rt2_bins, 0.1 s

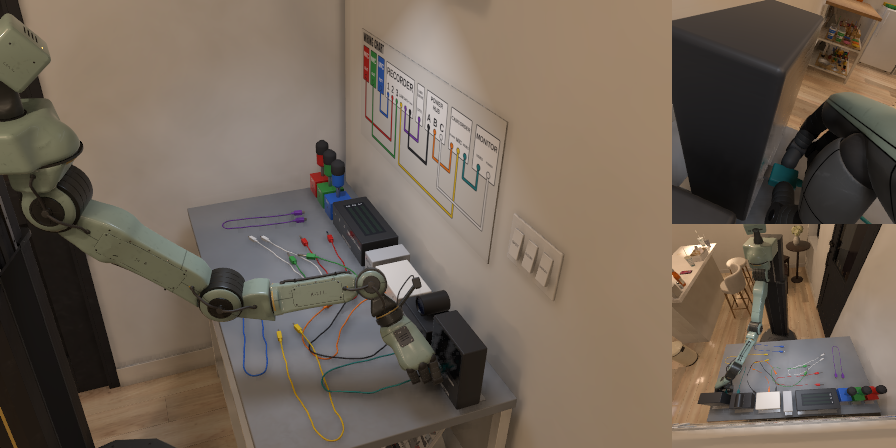R 863 -91 827, 35 8 -93, 29 -96 2, 6, tips 21 37 128, 24 72 131, 8 53 76, -13 51 68. Base. Camera 613 -1148 1894, 3 85 -52, 100 -4 -1

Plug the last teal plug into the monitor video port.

0 129 128 128 128 128 128 255 128 128 128 128 128 128 128 128 128 128 128 128 128 128 128
